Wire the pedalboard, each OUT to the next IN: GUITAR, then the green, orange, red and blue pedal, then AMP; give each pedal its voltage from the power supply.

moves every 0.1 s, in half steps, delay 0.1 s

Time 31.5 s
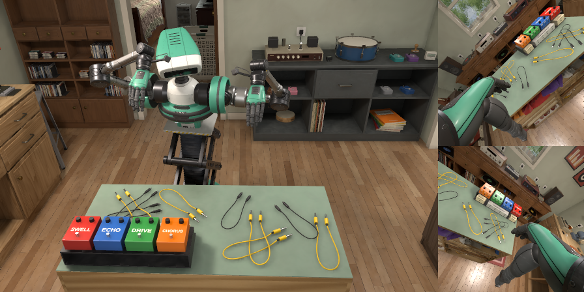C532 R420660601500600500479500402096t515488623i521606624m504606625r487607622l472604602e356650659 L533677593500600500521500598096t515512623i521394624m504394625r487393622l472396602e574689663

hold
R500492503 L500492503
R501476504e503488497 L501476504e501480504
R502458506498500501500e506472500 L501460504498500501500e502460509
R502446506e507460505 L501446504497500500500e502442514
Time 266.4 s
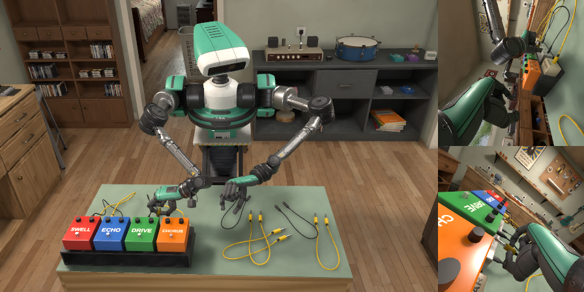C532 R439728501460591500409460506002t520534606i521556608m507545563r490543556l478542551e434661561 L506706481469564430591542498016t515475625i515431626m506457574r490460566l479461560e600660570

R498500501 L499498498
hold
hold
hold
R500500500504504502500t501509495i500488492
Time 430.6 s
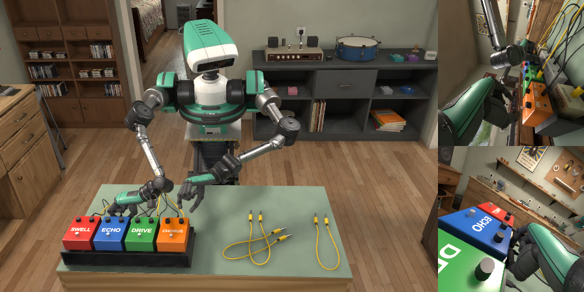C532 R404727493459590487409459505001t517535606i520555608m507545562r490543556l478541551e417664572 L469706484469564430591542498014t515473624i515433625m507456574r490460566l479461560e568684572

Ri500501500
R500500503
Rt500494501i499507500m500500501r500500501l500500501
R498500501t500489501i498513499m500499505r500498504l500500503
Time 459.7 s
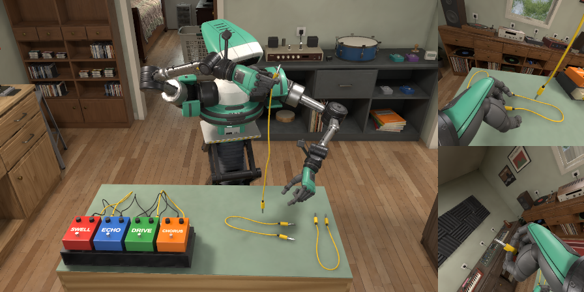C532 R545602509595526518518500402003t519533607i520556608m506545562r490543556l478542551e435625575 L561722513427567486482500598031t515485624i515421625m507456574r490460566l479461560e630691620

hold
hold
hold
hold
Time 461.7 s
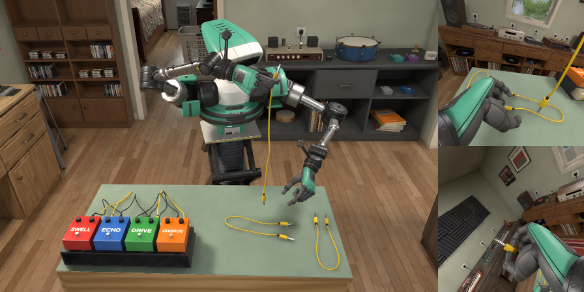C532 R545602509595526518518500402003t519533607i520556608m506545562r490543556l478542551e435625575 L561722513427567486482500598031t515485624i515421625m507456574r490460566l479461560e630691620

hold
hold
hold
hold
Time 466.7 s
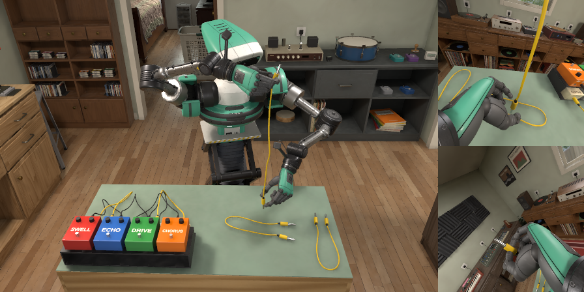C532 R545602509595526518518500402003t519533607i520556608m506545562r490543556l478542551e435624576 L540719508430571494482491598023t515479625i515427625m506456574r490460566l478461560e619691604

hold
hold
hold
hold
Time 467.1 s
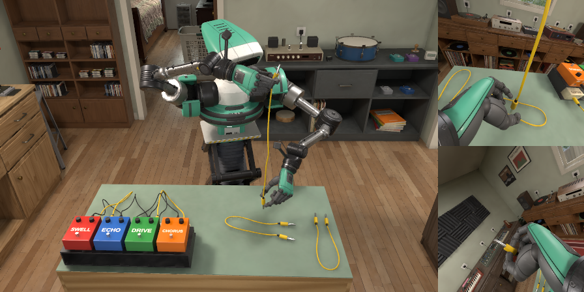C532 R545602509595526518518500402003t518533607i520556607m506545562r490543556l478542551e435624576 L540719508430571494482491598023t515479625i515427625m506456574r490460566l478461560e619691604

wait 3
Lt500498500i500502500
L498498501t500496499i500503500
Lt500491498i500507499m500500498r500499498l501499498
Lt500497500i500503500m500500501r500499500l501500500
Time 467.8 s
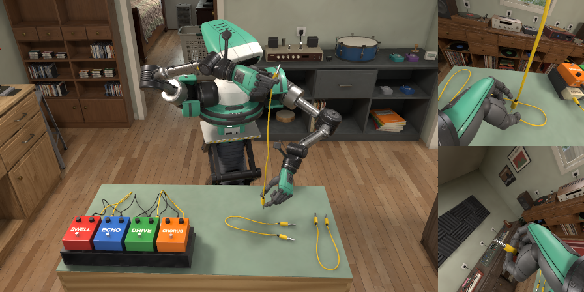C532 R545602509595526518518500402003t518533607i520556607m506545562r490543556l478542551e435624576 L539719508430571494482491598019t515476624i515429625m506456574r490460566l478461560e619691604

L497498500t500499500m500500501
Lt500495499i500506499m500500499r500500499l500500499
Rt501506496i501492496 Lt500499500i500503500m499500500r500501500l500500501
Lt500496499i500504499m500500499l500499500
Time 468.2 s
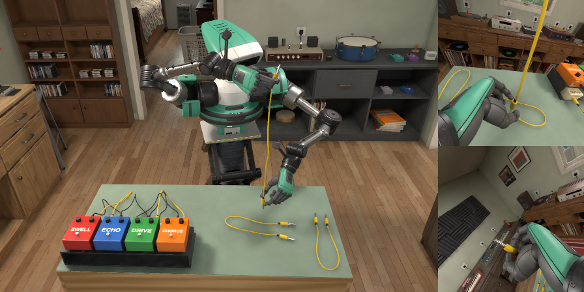C532 R545602509595526518518500402003t518533607i520556607m506545562r490543556l478542551e435624576 L539719508430571494482491598010t515471623i516434625m506456573r490459565l479461559e619691603

Lt499502501i499499501m500500501r500500501l500500501
Lt500498500i500503500
Lt500491498i501509498m500500498r500499498l500500498
Lt500502501i500499500m500500501r500500501l501500500
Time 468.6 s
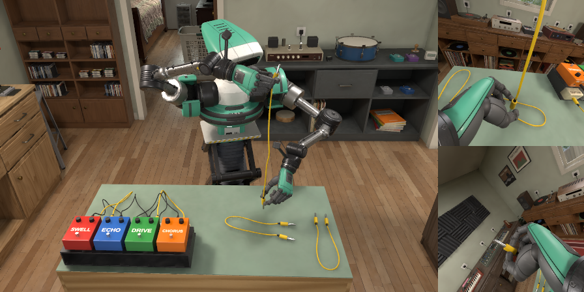C532 R545602509595526518518500402003t519533607i521556607m506545562r490543556l478542551e435624576 L539719508430571494482491598010t515471624i515435625m506457574r490460566l479461560e619691603

Lr500500501l500500501
Li499494501l500500501
hold
Li500499500
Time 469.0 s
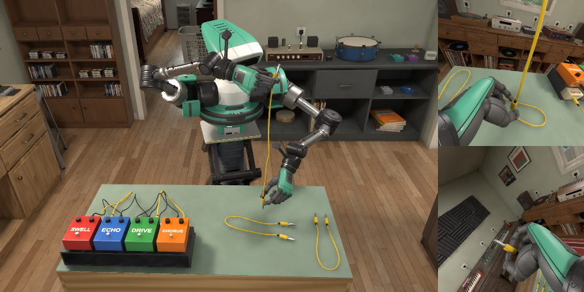C532 R545602509595526518518500402003t519533607i521556607m506545562r490543556l478542551e435624576 L539719508430571494482491598012t515472625i515434625m506457574r490460566l479461560e619691603

hold
hold
hold
hold
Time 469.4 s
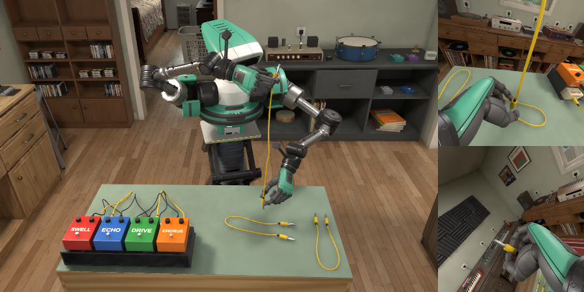C532 R545602509595526518518500402003t519533607i521556607m506545562r490543556l478542551e435624576 L539719508430571494482491598013t515473625i515434625m506457575r490460566l479461560e619691603

hold
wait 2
Lt500495500i500502501
Lt500494500i500503501
Lt500494500i500505500
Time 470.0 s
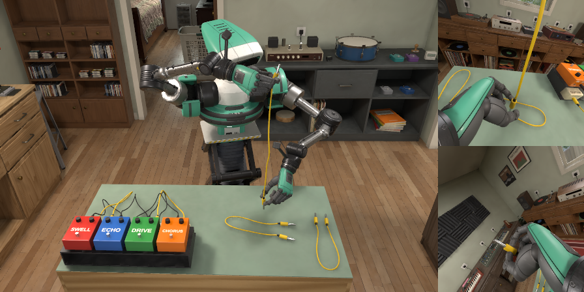C532 R545602509595526518518500402003t519533607i521556607m506545562r490543556l478542551e435624576 L539719508430571494482491598010t515470625i515434626m506457575r490460566l479461560e619691603

Lt500494500i500507500
Lt500495500i500507500
Lt500495500i501507500
Lt500495498i501506498m500500499r500500499
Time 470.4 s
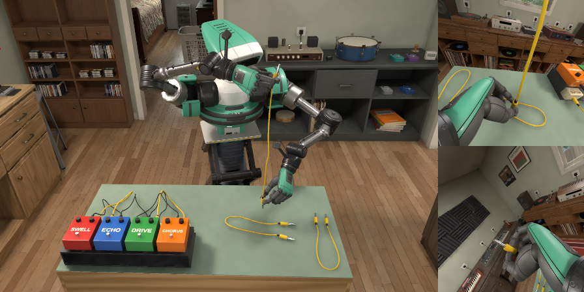C532 R545602509595526518518500402003t519533607i521556607m506545562r490543556l478542551e435624576 L539719508430571494482491598002t515465625i515440627m506457575r490460566l479461560e619691603

Lt501489496i502510496m500500497r500500497l500500498
Lt502484494i503515494l501500497
Li502514494m500500497r500500497
Li502516494m500500497r500500497l501499497
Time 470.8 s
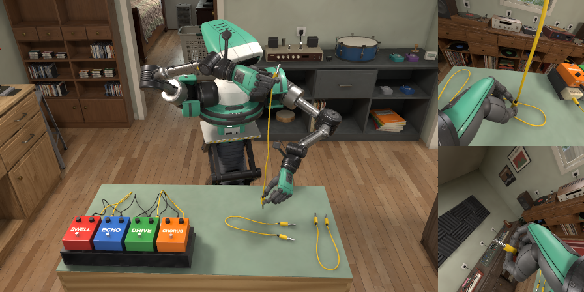C532 R545602509595526518518500402003t519533607i521556607m506545562r490543556l478542551e435624576 L539719508430571494482491598000t515464624i516441626m506456571r490460563l479461557e619691603

Lt502485495m500500497r500500497
Rt501507496i499492496 Li503515495m500500497r500500497l500500498
Lm500500497r500500497l500500498
hold
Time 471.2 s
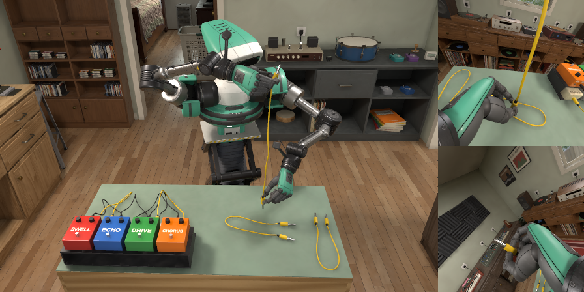C532 R545602509595526518518500402003t519533607i519556607m506545562r490543556l478542551e435624576 L539719508430571494482491598000t515464624i517441626m506456568r490460559l479460554e619691603

Lm500500497r500499498l500499498
hold
Lm500500497r499499498l500499498
R494504502
R482516507
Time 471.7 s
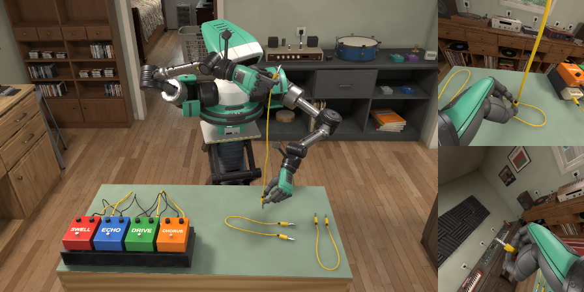C532 R545602509595526518518500402003t519533607i519556607m506545562r490543556l478542551e435624576 L539719508430571494482491598001t515464624i517441626m507456564r490459557l479459552e619691603

R464530513500500503500 Lm500499499r500498499
R442544521500500506500 L498496501
R428556527499500508500 L501490504502504496500
R420568529498500510500 L505480506501510489500
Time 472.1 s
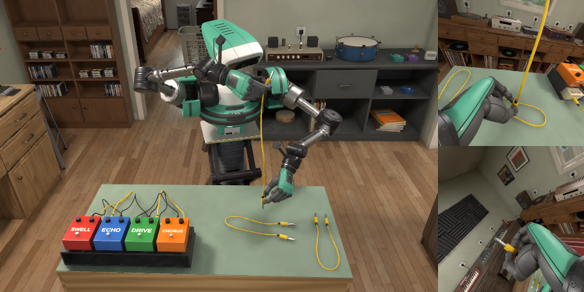C532 R536610512594528517518500402003t519533607i519556607m506545562r490543556l478542551e423629580 L539719508430571495483491598001t515464624i517441626m507455563r490457556l478459551e619691603

R420574529498500510500 L511466509502518480500
R431576524498498510500e435540534 L516448515501528470500
R447572518499498508500 L520434520500536463500t503484495
R466560513499498508500 L521428522496540459500
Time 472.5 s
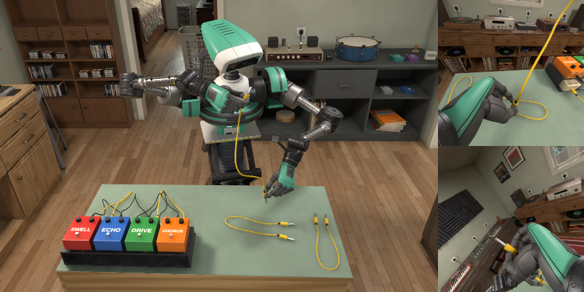C532 R521624517593534517518500402003t519533607i519556607m506545562r490543556l478542551e411635586 L542712510440580503494491599001t515464624i517441626m507455563r490457556l478459551e619686601

R481550508 L521428522493542458500
R491544505500500506500 L521428524492542460500
R494540505500500506500 L522428526489542459500
R494536505500500506500 L520430527485542460500e498448494
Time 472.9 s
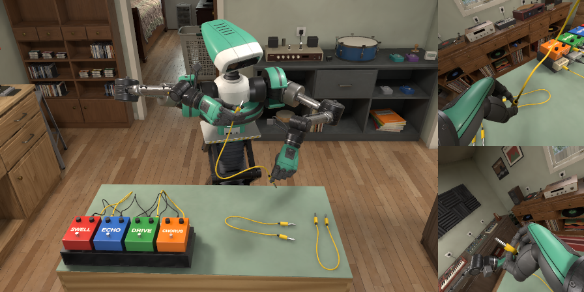C532 R516637519591538517518500402003t519533607i519556607m506545562r490543556l478542551e405641589 L548696516474596513525494597001t516464625i517441626m507455563r490457556l478459551e618672597

R494538505 L520430527483542462500
R493536504500500503500 L523430530479540463500
R494536502498500504500 L523430530477540464500
R494538502500500506500e494506505 L524432532474540467500
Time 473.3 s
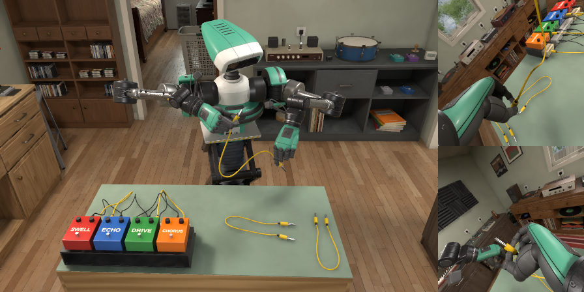C532 R515645520590540516518500402003t519533607i519556607m506545562r490543556l478542551e403644590 L554681522504600502551496586001t516464625i517441626m507455563r490457556l478459551e619663598

R494538502e494506505 L524432532473542468500
R494534502500500503500e494506505 L524432532470542471500
R495536504498500504500 L523432530468540475500
R495534504498500504500 L524434532468540478500t503485495
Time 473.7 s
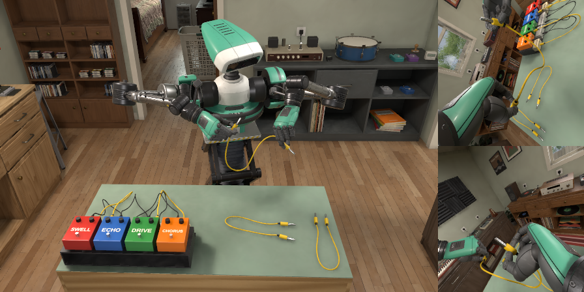C532 R513653520589543516518500402003t519533607i519556607m506545562r490543556l478542551e401645591 L560667527524594476574498567001t516464625i517441626m507455563r490457556l478459551e623659603

R494534502500500503500t499507496i501493497 L526438533466540479500
R494532502500500503500 L523444530467536483500
R494528502498500504500 L522452526471530488500
R496522501 L518462519478524490500
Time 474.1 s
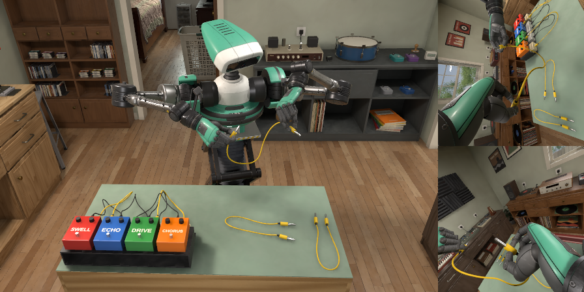C532 R512661521588545516518500402003t518533607i518557608m506545562r490543556l478542551e400648591 L565653533526581448590500544001t516464625i517441626m507455563r490457556l478459551e629658612

R497516503500500503500 L513472512484518493500
R498510501 L505486506
hold
hold
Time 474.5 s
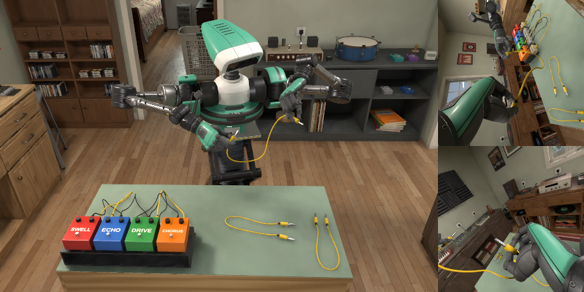C532 R512664521587547516518500402003t518533607i518557608m506545562r490543556l478542551e400648591 L567648535523574437594500535001t516464625i517441626m507455563r490457556l478459551e631659614

L500500500
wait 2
R500498500
hold
B500498496
B498489483
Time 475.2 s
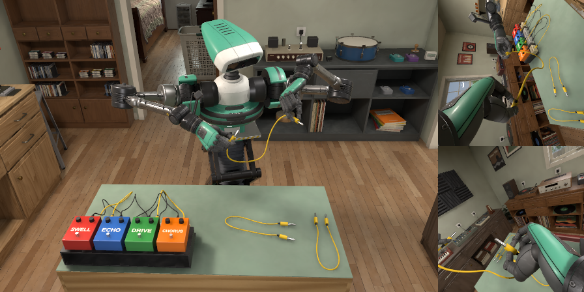C532 R512664521587547516518500402003t518533607i518557608m506545562r490543556l478542551e399648592 L567648534523574437594500535001t517464625i517441626m507455563r490457556l478459551e631659614

B496477466
B495468451
B494463443
B493463443
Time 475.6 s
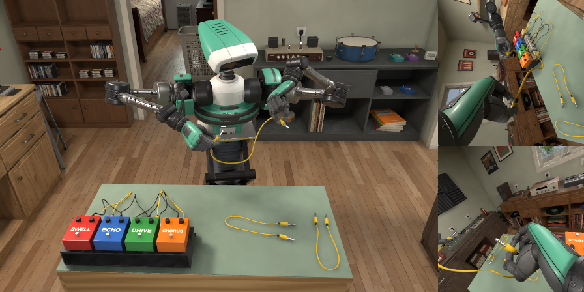C532 R493664521588547508509500400003t518533607i518557608m506545562r490543556l478542551e387648602 L549649530517574435596501526001t517464625i517441626m507455563r490457556l478459551e619659604

Ri502492496 B494469452
B496479467
B499491485
hold
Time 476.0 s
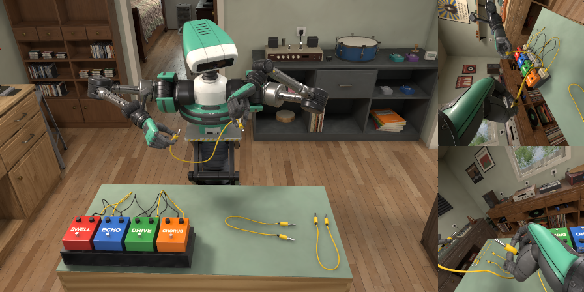C532 R458664527589546495494500400003t518533607i520557608m506545562r490543556l478542551e367648621 L515648527509574434599499512001t517464625i517441626m507455563r490457556l478459551e597659589

hold
hold
hold
hold
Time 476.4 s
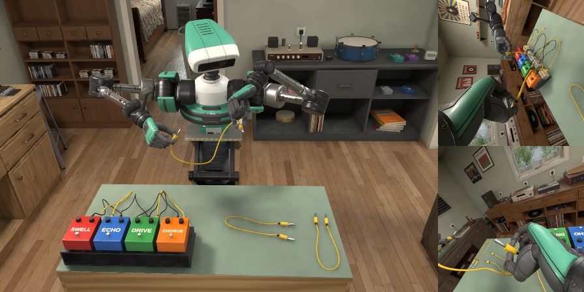C532 R460664526588547495494500400002t518533607i520557608m506545562r490543556l478542551e367648620 L517649526508574434599500512001t517464625i517441626m507455563r490457556l478459551e597659589

hold
hold
hold
hold
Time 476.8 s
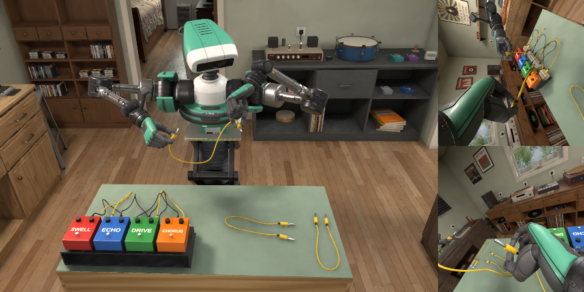C532 R459664526588547495494500400002t518533607i520557608m506545562r490543556l478542551e367648620 L516648526508574434599500512001t517464625i517441626m507455563r490457556l478459551e597659589

hold
hold
hold
hold
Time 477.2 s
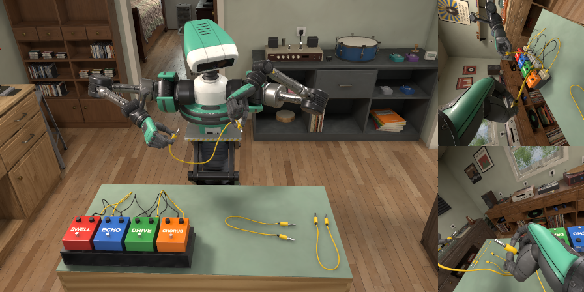C532 R459664526588547495494500400002t518533607i520557608m506545562r490543556l478542551e367648620 L516648526508574434599500512001t517464625i517441626m507455563r490457556l478459551e597659589

hold
hold
hold
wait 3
R493506498504508507500 L489516496501502502500
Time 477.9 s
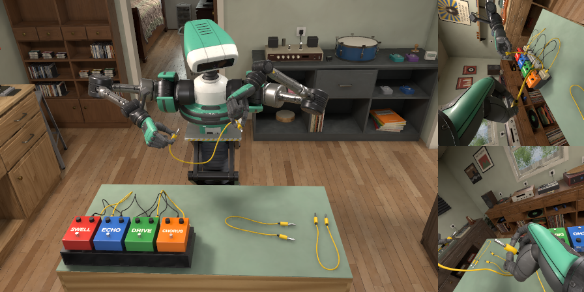C532 R459664526588547495494500400002t518533607i520557608m506545562r490543556l478542551e367648620 L516648526508574434599500512001t517464625i517441626m507455563r490457556l478459551e597659589

R485516495506518516500 L475534492500504503500
R475522489508526522500e504486502 L463552487500504506500
R470526486512532527500e505494493 L455562484500506506500
R465532480517538530500e512478487 L446572480501508507500
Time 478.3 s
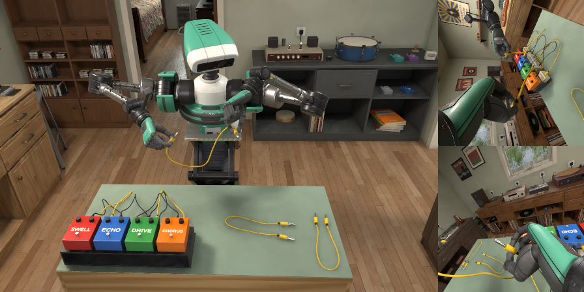C532 R456667524582555488483503401002t518533607i520557608m506545562r490543556l478542551e368645621 L512655524505575434599502510001t517464625i517441626m507455563r490457556l478459551e597662588

R462534477520542533500e520468478 L441578477501508507500
R460534474524544532500e525468468 L441578477499506508500
R460536474527544529500 L441576477499508508500
R460536474529542525500 L441576480499508508500
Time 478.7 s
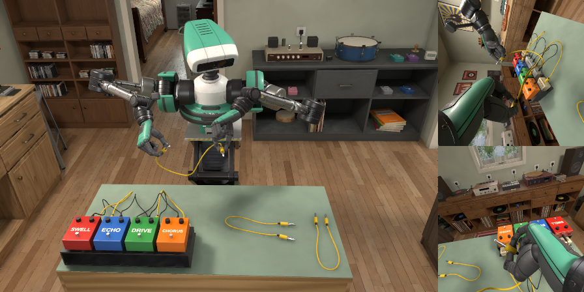C532 R446676518560576475450511414002t518533607i520557608m506545562r490543556l478542551e373639615 L498673519497575434600508505001t517464625i517441626m507455563r490457556l478459551e592671583

R460538474531542524500 L441578480499508508500
R461540476534542521500 L438578479499508508500
R462538474537542519500 L438580477499508508500
R461538473539542514500 L440582475499508508500
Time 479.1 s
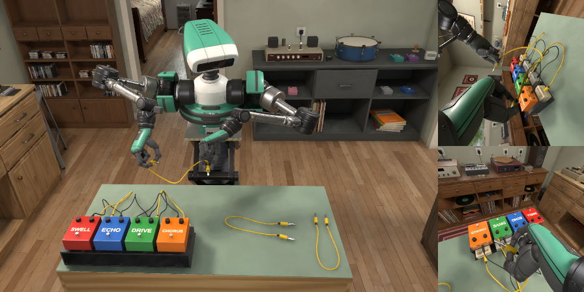C532 R437685513539590479425518437002t518533607i520557608m506545562r490543556l478542551e384633604 L484690514489575435599513499001t517464625i517441626m507455563r490457556l478459551e585680579

R460538471537542510500 L441584474501508507500e460536484
R460542468536542506500 L441588474501508507500
R463544466535538504500 L444588471499506508500
R473546468525526502500e546538446 L463588471500504506500
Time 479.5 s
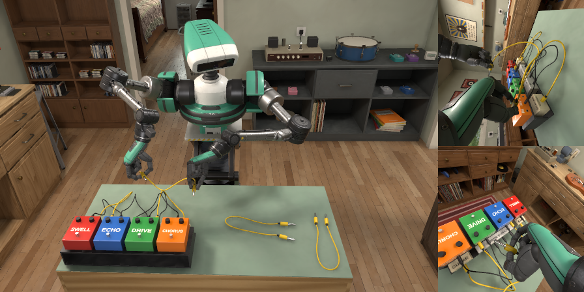C532 R428693507529596494408526469002t518533607i520557608m506545562r490543556l478542551e397635590 L471708509482575436598518493001t517464625i517441626m507455563r490457556l478459551e575688575

R484546472511512501500e526538462 L483578470
R493536480503504500500 L494552468
R498524486t501506497i500491495 L497526469498500501500
R501512492 L497508481
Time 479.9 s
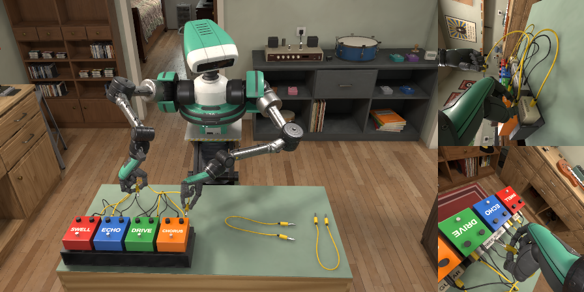C532 R424702502528596501406528480002t518533607i520557608m506545562r490543556l478542551e401640585 L467722503480575437598520492001t517464625i517441626m507455563r490457556l478459551e571693575

L499502493
hold
hold
L503500497498502501500
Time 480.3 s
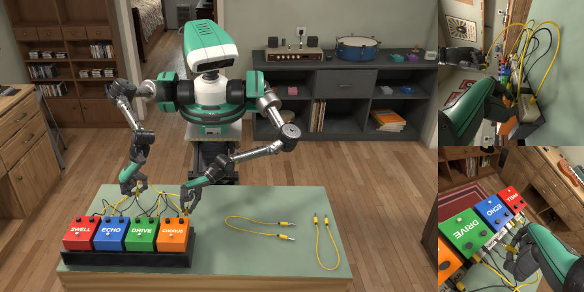C532 R425703501528596500406528480003t518533607i518557608m506545562r490543556l478542551e401641584 L467723500479574436598521492001t517464625i517441626m507455563r490457556l478459551e570693574

L504502492
L502504490498502501500
L501504492498504501500
L501502492
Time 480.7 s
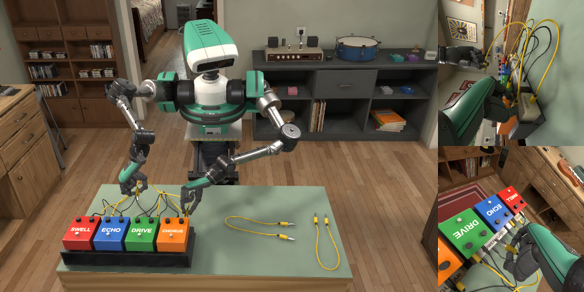C532 R425703501528596500406528480003t518533607i518557608m506545562r490543556l478542551e401641584 L467724499478574436597521491001t517464625i517441626m507455563r490457556l478459551e569693574

L499498490
L501498489
L502498490
hold
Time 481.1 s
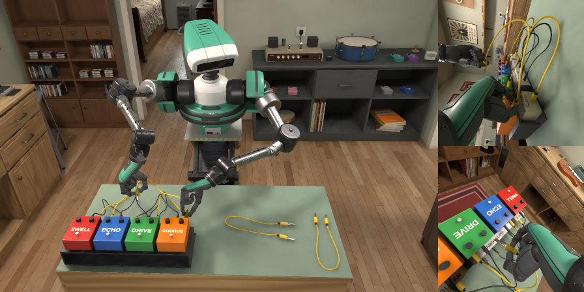C532 R425703501528596500406528480003t518533607i518557608m506545562r490543556l478542551e401641584 L467724496477573436597521489001t517464625i517441626m507455563r490457556l478459551e568693574

hold
L500500500
hold
Lt502483494i502519493
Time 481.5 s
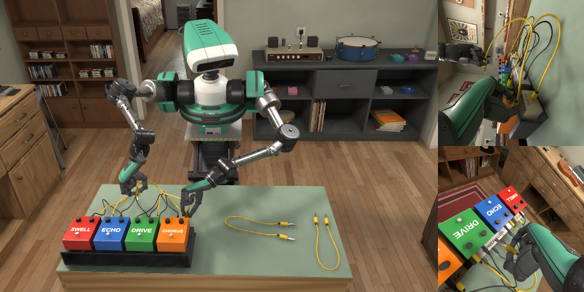C532 R425703501528596500406528480003t518533607i518557608m506545562r490543556l478542551e401641584 L467724496477573436597521489001t517464625i517441626m507455563r490457556l478459551e568693574

L499498496t502478491i503523490
L498498488499498498500i503524490
L499498483t503477491
L499500480
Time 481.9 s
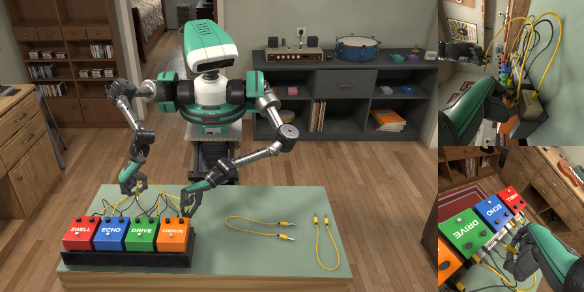C532 R425703501528596500406528480003t518533607i518557608m506545562r490543556l478542551e401641584 L467724495478573436597521490000t517463624i518441626m507455563r490457556l478459551e566693573

L498498476t501478491i501524489
L499500474
L499502472
L500502469
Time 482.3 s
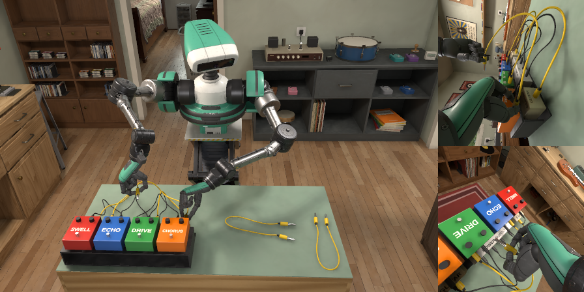C532 R425703501528596500406528480003t518533607i518557608m506545562r490543556l478542551e401641584 L467724492478573436597521490000t519464625i519442626m507455563r490457556l478459551e564692572

hold
hold
L501502489
hold
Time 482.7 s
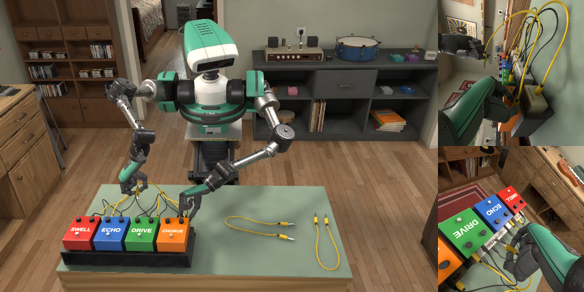C532 R425703501528596500406528480003t518533607i518557608m506545562r490543556l478542551e401641584 L466724489478573436597521490000t519464625i518442626m507455563r490457556l478459551e562692572

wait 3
Rt500507496i502489493 Lt498482493i501519492
Rt500508496 L502502490t498487496i500513495
L502502493t499496499i500504499
L502502496t500501500i501500500
Lt500501500i501499500
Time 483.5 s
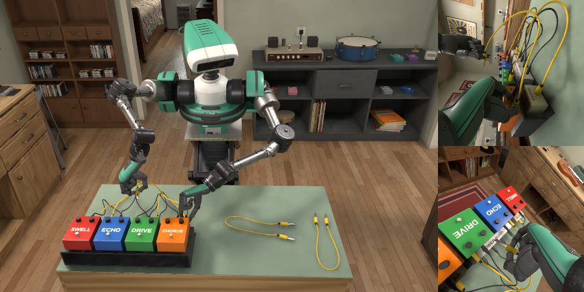C532 R425703501528596500406528480002t518533607i519556608m506545562r490543556l478542551e401641584 L467724489478573436597521490001t519465625i517441626m507455563r490457556l478459551e563692572

R500500500 L502502499t500499500i501501500
L501502502t500500499i500501500
Lt500503500i500497500
Lt498508500i498494499m500501505r500501502l501502502
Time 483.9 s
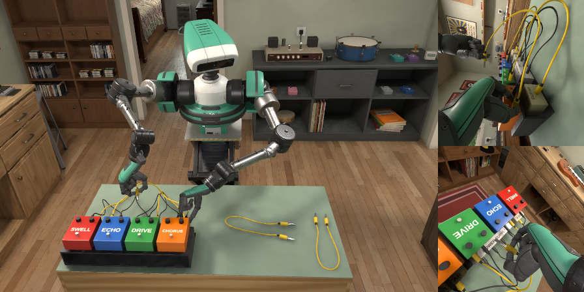C532 R425703501528596500406528480002t518533607i519556608m506545562r490543556l478542551e401641584 L467724489478573435597521490004t519466625i518439627m507455563r490457556l478459551e563693572

Lt497507500i498493498m500502507r500502506l500502505
Lt497504500i497497499m500502507r500501504l500501504
L500496503t498500500m500500506r500501502l500500503
L501482510i499501501m500500502r500502504e510488499
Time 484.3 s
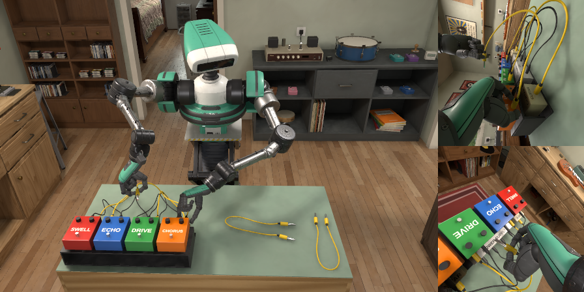C532 R425703501528596500406528480002t518533607i519556608m506545562r490543556l478542551e401641584 L467724489478573435597521490013t516473625i516433625m507457570r490459561l478461555e563693572

L501466517m500500502l500500502e518480500
R500502503500502500500 L505450522500500503500m500500502e524478501
R501512507500506497500 L512440521500498506500r500500502l500500502
R503532521498514491500 L526428506499494514500
